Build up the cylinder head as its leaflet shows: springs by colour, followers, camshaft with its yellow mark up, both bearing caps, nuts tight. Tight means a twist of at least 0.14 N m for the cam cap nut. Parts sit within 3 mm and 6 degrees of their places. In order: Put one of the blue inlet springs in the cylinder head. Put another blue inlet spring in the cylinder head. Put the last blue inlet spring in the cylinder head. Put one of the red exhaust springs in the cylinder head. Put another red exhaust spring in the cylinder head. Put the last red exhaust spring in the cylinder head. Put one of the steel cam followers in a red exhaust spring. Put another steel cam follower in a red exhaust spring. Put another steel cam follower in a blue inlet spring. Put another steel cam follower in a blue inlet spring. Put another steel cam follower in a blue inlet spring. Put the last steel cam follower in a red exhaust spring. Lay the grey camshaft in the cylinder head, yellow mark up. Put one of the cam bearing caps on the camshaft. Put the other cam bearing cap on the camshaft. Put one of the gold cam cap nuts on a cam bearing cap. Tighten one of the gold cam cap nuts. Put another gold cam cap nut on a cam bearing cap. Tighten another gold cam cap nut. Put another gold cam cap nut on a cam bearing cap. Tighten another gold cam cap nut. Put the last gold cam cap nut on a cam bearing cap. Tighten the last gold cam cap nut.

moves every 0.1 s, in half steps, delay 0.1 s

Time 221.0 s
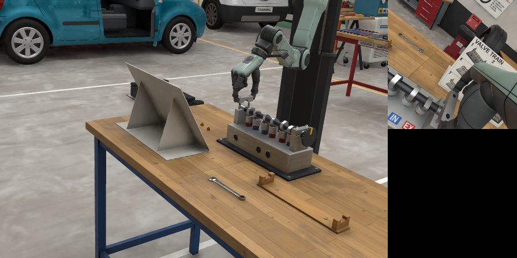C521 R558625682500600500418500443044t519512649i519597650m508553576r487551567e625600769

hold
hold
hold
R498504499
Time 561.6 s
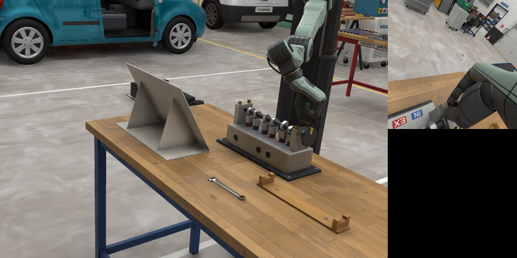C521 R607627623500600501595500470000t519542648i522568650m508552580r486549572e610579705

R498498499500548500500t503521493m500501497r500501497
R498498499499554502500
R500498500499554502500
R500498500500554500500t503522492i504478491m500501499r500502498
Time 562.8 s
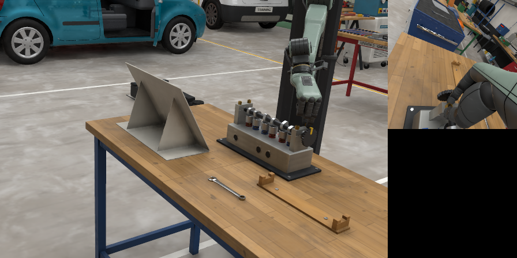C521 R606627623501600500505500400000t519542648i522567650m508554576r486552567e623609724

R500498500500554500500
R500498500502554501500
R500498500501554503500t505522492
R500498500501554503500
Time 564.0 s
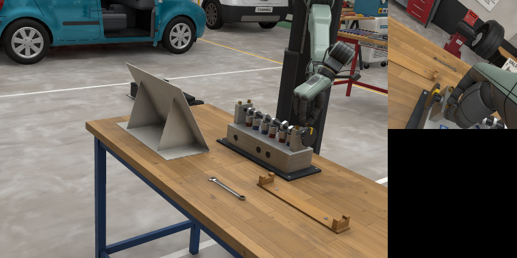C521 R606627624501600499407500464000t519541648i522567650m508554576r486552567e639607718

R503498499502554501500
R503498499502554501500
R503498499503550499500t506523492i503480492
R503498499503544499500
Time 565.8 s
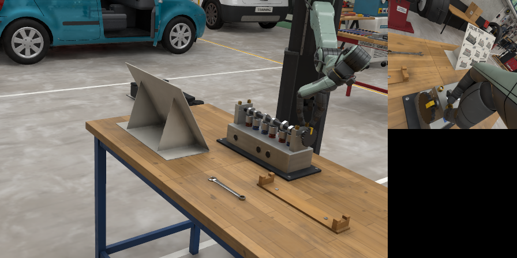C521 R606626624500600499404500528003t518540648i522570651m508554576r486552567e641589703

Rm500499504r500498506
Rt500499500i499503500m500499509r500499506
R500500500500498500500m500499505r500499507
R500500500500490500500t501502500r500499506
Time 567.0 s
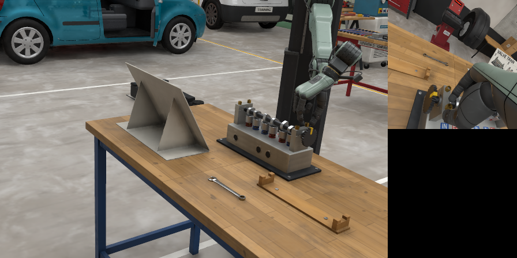C521 R606626624500600500404500472008t520536648i521576650m508552589r486548579e640603714

R500498500500442500500
R497500501500442500500
R499500502498442499500
R498500499499442497500
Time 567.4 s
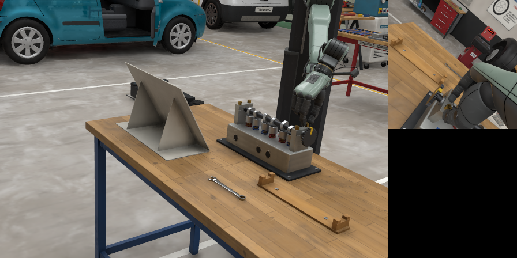C521 R606626624500600500426500433008t520536648i521576650m508552589r486548579e636609721

R498500499501442498500
R498500499501444498500
R499500497499444497500
R501500498499442497500
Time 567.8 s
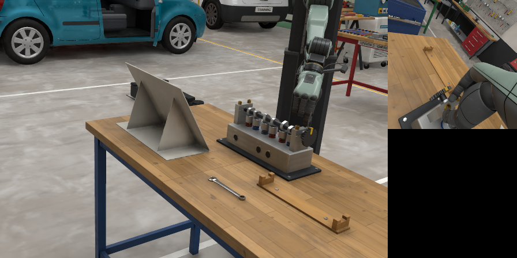C521 R606626623500600501462501408008t520536648i521576650m508552589r486548579e631611725

R500500500501442498500
R497502501501442498500
R498502499499442497500
R500500500501442498500
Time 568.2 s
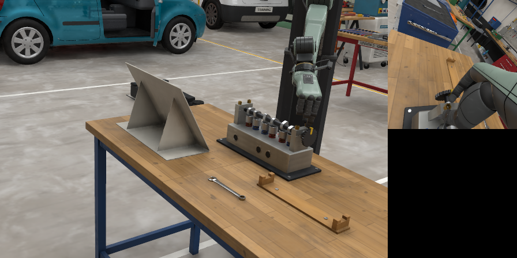C521 R606626623500600501506501400008t520536648i521576650m508552589r486548579e624609724

R502500501501442498500
R500502500501442498500
R500502500501442498500
R500500500501442498500
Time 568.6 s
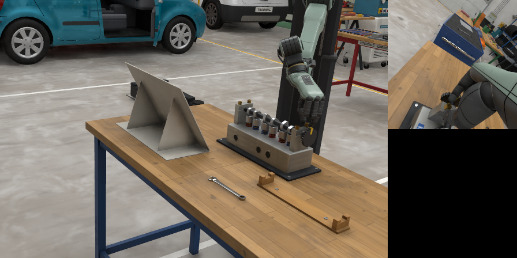C521 R606626623500600500548500412008t520536648i521576650m508552589r486548579e617603720

R500502500501442498500
R500502500500442500500
R500502500500444500500
R500500500500448500500
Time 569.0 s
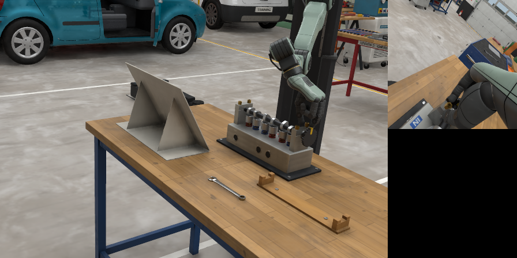C521 R606627622500600500582500442008t520536648i521576650m508552589r486548579e612592712

R500500500500454500500
R502500501500464500500
R502500501502474501500
R500500500502486501500
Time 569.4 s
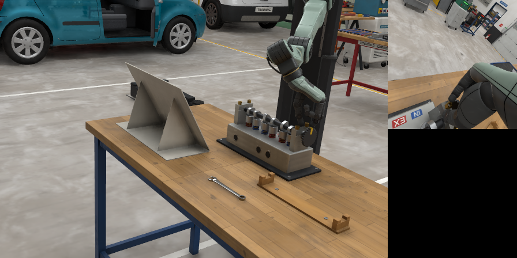C521 R607627622500600500596500474008t520536648i521576650m508552589r486548579e609579705

R500498500
hold
hold
R502500501500492500500t500501500i500498500
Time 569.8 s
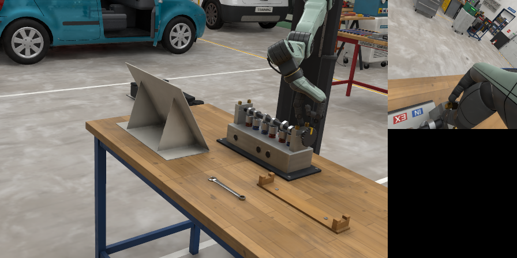C521 R607627623500600501598501480008t520536648i521576650m508552589r486548579e609575703

R502502501500486500500t500504500i501494500
R502500501500490500500
R500500500500496500500t500504500i501494500
Rt500504500i501494500
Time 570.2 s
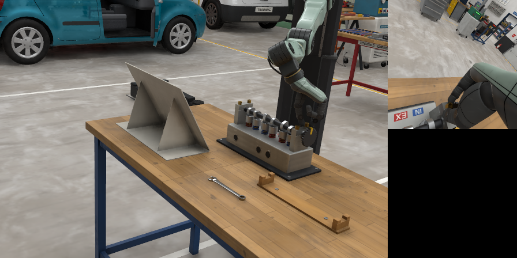C521 R607627623500600501599500486003t520539649i521571650m508552589r486548579e609571701

Rt500502499i500496498
Rt501510496i502488495m500500498r500501498
R500500500t502519493i504480492m500500496r500500496
Rt502521492i504478491
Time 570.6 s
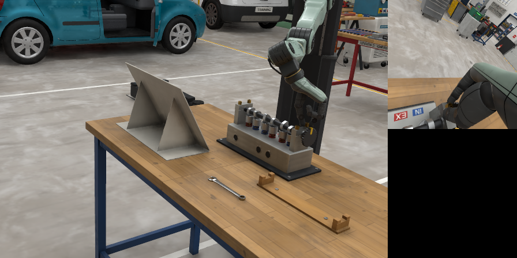C521 R607627623500600501599500487001t520541648i522569650m508552589r486548579e609570701

R499498502500502500500t502520493m500500496r500500497
R499498502500508500500m500500496r500500497
R499498502500518500500t503520493m500500496r500500497
R500498500500530500500m500500496r500501497
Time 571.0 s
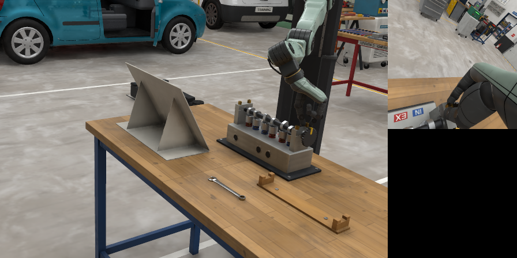C521 R607627623500600501599500484000t519542648i522568650m508553583r486548574e609573702

R500498500500538500500t505521493m500500496r500501497
R498498499498546499500
R498498499498550499500m500501497r500501497
R500498500500552500500
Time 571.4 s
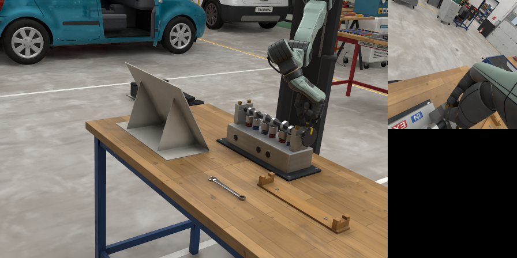C521 R607627623500600501590500457000t519542648i522568650m508553578r486549570e611586709

R500498500500552500500
R500498500500552500500r500502499
R500498500499552502500
R500498500499552502500
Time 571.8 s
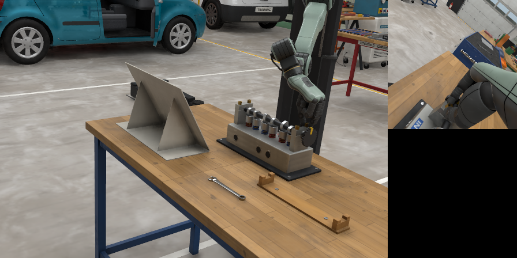C521 R607627623501600501566500425000t519542648i522568650m508554576r486551568e614598717

R499498502500552500500
R499498502500550500500
R500498500500550500500
R500498500500552500500
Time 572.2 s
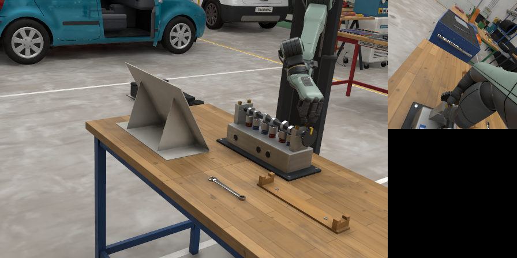C521 R606627623501600500532500405000t519542648i522568650m508554576r486552568e620607722

R500498500499552502500
R500498500501552503500
R502498501502552501500
R502498501500552500500
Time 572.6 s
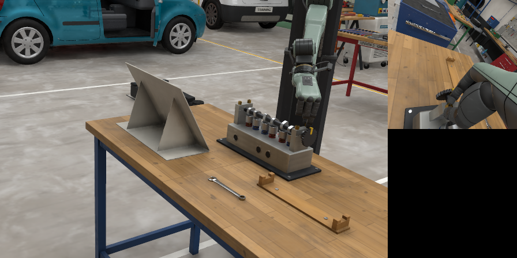C521 R606627623501600500493500400000t519542648i522568650m508554576r486552568e626611725

R499498502499552502500
R501498503501552503500t505521492i503480492m500500499
R502498501502552501500
R502498501502552501500
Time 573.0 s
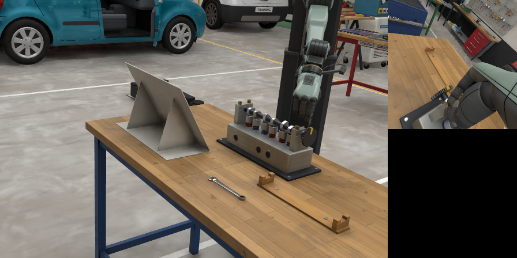C521 R606627623501600500454500411000t519542648i522568650m508554576r486552568e632612725

R502498501501552503500
R502498501501552503500
R502496501502552501500
R502498501502552501500
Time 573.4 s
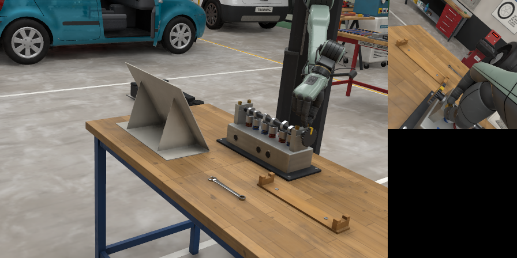C521 R606627624501600499423500436000t519542648i522568650m508554576r486552568e637610722

R502498501500552500500
R502498501500552500500
R502498501503552499500
R502496501503552499500
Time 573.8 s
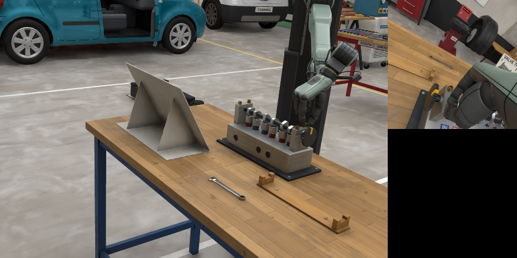C521 R606627624500600498404500471000t519542648i522568650m508554576r486552568e640605716

R503496499502550501500
R503496499502546501500
R503496499503542499500
R503496499503534499500
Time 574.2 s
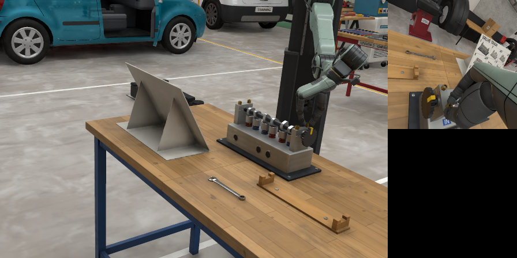C521 R607627624500600499400500509000t519542648i522568650m508554576r486552568e642596708

R503496499501524498500
R503496499501512498500
hold
Rt506520493
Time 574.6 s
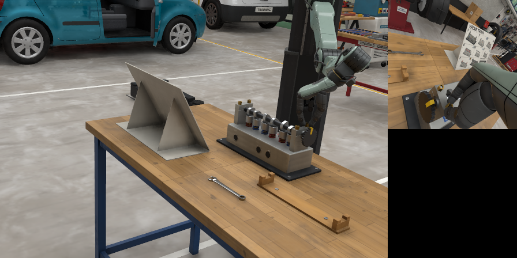C521 R607627624500600499404500528000t519542648i522568650m508554576r486552568e642589703

hold
Rt505515495i503484494
Rt501505498i501495498
Rt499500500i500501500
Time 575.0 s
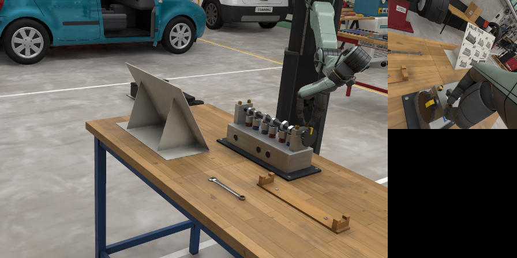C521 R607627624500600499404500528000t519542648i522568650m508554576r486552568e642589703

Rt500499500
R500498500t500499500
Rt500499500i500500499
Rt500497500i500502500
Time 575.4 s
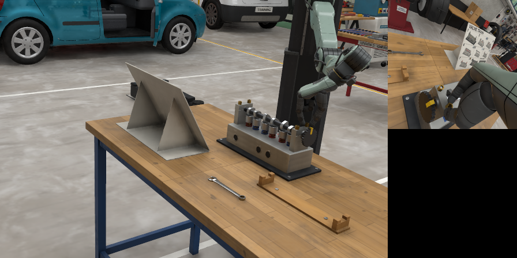C521 R607627624500600499404500528003t519541648i521571650m508554576r486552568e642589703

Rt500496500i499503500
Rt500498500
Ri499503500m500499505r500498504
R500500500500498500500i500502500r500497507
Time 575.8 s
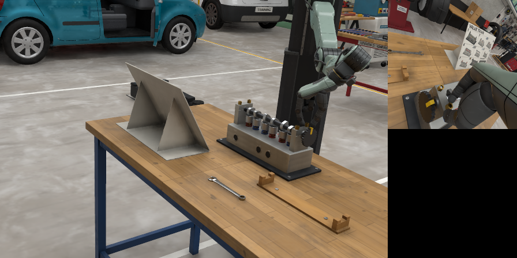C521 R607627624500600499404500528007t519537648i521573650m508554576r486552568e641589703

R500500500500490500500t501499501m500499509r500497508
R500500500500480500500r500499506
R500500500500468500500m499501505r500500505
R500500500500458500500m499500503r500500503
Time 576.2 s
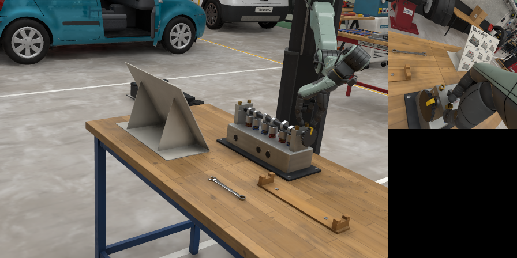C521 R607627624500600500402500520008t519537649i521576650m509552585r486548576e642591705

R499498502500448500500m500500503
R499498502500444500500
R498498499498442499500m500500502
R498498499498442499500
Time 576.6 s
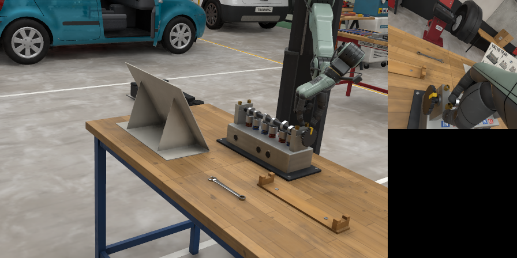C521 R607626624501600500402501482008t519536649i521576650m508552588r486548579e641601712

R497498501500442500500
R500500500500442500500
R500500500498442499500
R500500500498442499500
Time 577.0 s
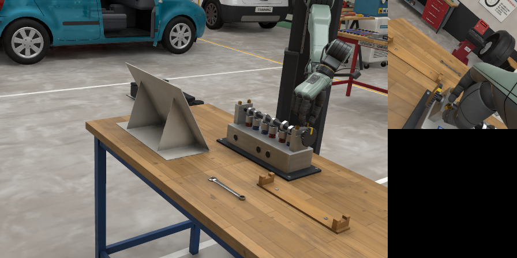C521 R606626624500600500419501441008t519536649i521576650m508552589r486548579e637608720

R498498499498444499500
R498500499501442498500
R498500499501442498500
R500500500499442497500
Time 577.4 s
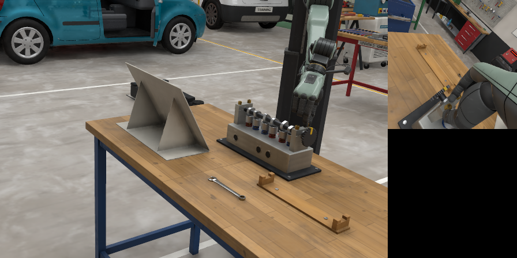C521 R606626623500600500452500412008t519536649i521576650m508552589r486548579e632612724

R500500500499442497500
R500500500501442498500
R500500500501442498500
R500502500501442498500
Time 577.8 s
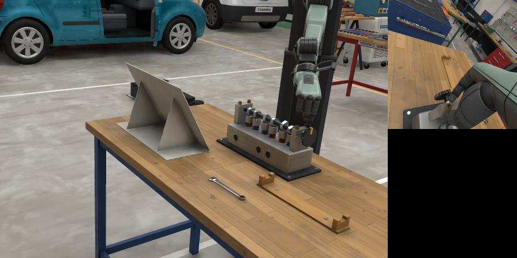C521 R606626623500600500495500400008t519536649i521576650m508552589r486548579e626611725

R500502500501444498500
R500500500501444498500
R500502500501442498500
R500502500501442498500
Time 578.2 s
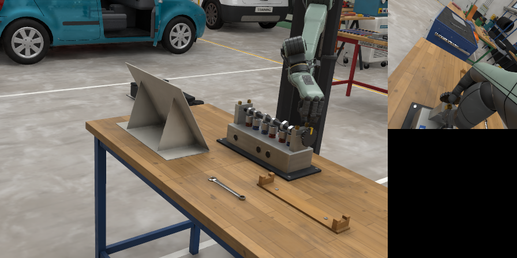C521 R606626623499600500538501408008t519536649i521576650m508552589r486548579e619605721

R498502499501442498500
R500500500501442498500
R500500500501442498500
R500502500500442500500
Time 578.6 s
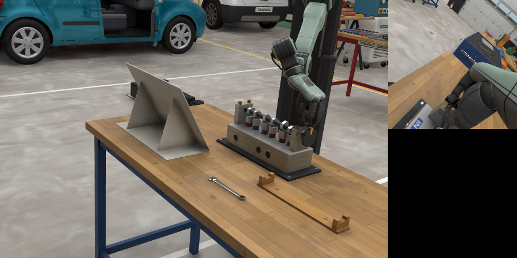C521 R607627623500600501575500433008t519536649i521576650m508552589r486548579e613596714

R500502500500448500500
R502500501500454500500
R500498500500464500500
R500498500500474500500
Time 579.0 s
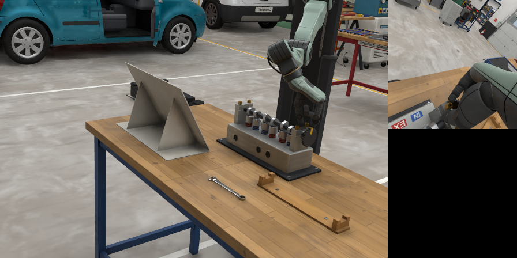C521 R607627623500600500595500468008t519536649i521576650m508552589r486548579e610582706

R500500500500486500500
hold
hold
hold
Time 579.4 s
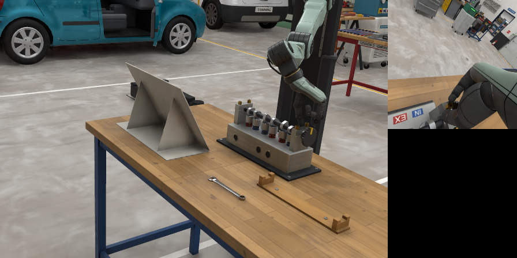C521 R607627623500600500598500480008t519536649i521576650m508552589r486548579e609575703

Rt500502500i500498500
Rt500505500i500495500
Rt500505500i500495500
Rt500505500i501494500
Rt500501500i501494500
Rt500505498i501495498
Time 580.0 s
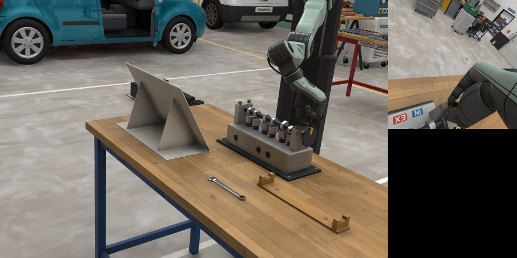C521 R607627623500600500598500480002t520541649i521571651m508552589r486548579e609575703

R500502500t501514496i502487495m500500497r500500497
R500502500t502522492i503480491m500500496
Rt503523491i504479491r500500496
Rt503523492m500500496r500500497
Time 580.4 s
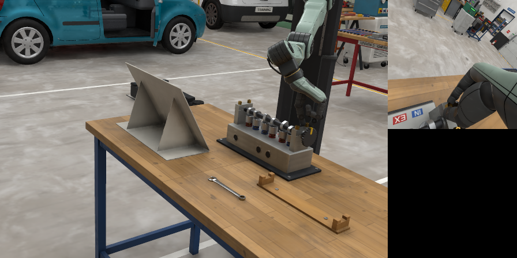C521 R607627623500600500598500480000t519542649i522568650m508552587r486549577e609575703

Ri504479492m500500496r500500497
Rm500500496r500501497
Rm500500496r500501497
hold
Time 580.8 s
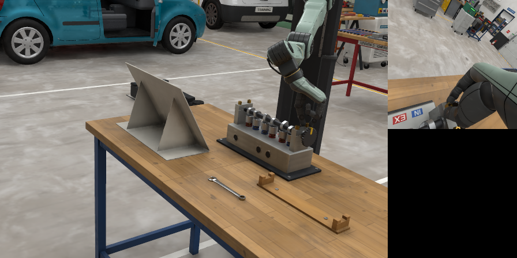C521 R607627622500600500598500480000t519543648i524568650m508552582r486549573e609575703

Ri502479491m500500496r500501497
hold
hold
R502500501500508500500t505523492m500502498r500501498
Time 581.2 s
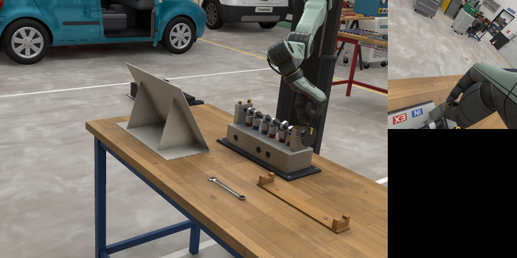C521 R607627622500600500598500480000t518543648i524568650m508552577r486550569e609575703

R500500500500520500500
R500500500500532500500
R500500500500540500500t507523492
R500500500500546500500
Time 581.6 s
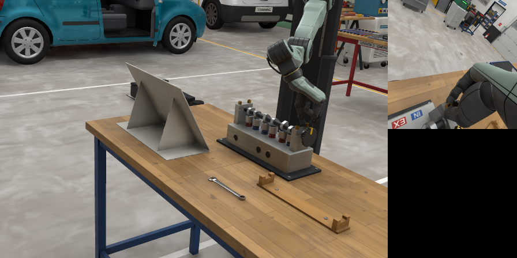C521 R607627622500600501594500466000t518543648i524568650m508554575r486551567e610582706

R500500500500552500500
R499500502500556500500
R499500502499556502500
R502500501499554502500t508523491
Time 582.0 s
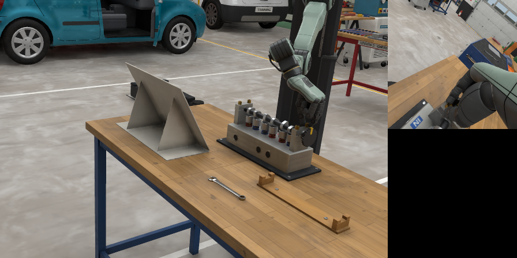C521 R606627623501600501574500433000t518543648i524568650m508554575r486551567e613595715

R502500501500554500500
R502500501500554500500
R502498501500554500500
R502498501502554501500
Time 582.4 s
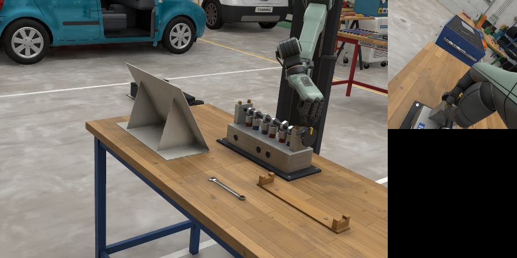C521 R606627623501600500541500409000t519543648i524568650m508554575r486551567e618605721

R504498501501554503500
R504498501499554502500
R504498501499554502500t508523492
R504500501501554503500
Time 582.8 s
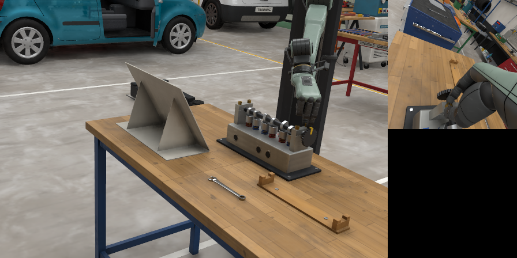C521 R606627623501600500500500400000t519543648i524568650m508554575r486551567e625611725

R504500499502554501500
R504498499502554501500
R503498499501554503500
R504498499501554503500
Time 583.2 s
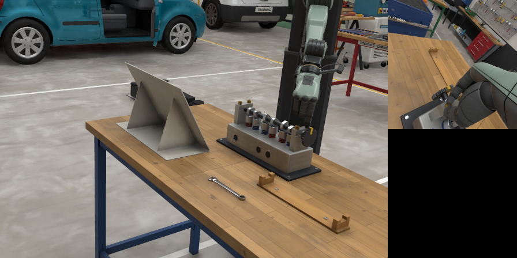C521 R606627624502600500460501409000t520543648i524568650m508554575r486551567e631612726

R504498499502554501500t509523491
R503500497502554501500
R503500497501554503500
R503500497501554503500
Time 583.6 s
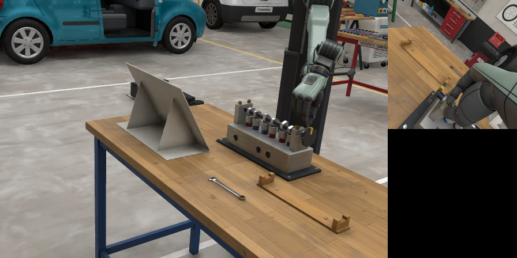C521 R606627624502600499426501433000t521542649i524568650m508554575r486551567e636610723

R503498497502556501500
R503498497502556501500
R503500497502554501500
R503498497502554501500
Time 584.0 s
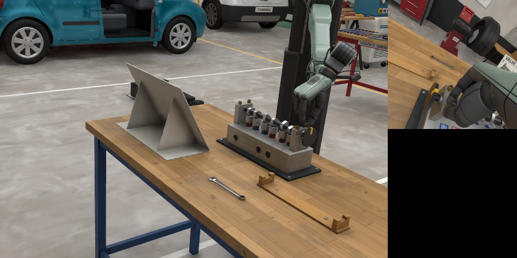C521 R606627624501600499405500469000t522542649i524568650m508554575r486551567e640605716

R501498496502554501500
R501498496502550501500
R501498496502544501500
R501498496503534499500
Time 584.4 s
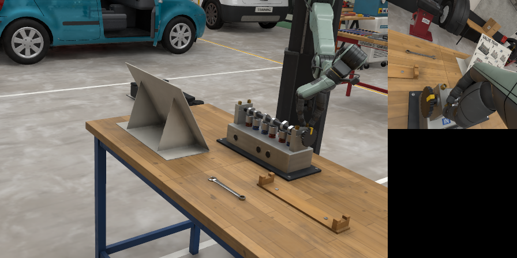C521 R607627625500600499400500509000t522543649i524568650m508554575r486551567e642596708

R501498496501524498500
R499498496500512500500
hold
hold
